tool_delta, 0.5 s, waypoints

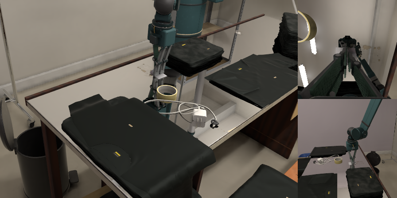R 91 698 1291, 0 100 0, -69 0 73, 2. Camera 1471, 4 55 83, 100 -7 0

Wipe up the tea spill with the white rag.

R493510502500499500498
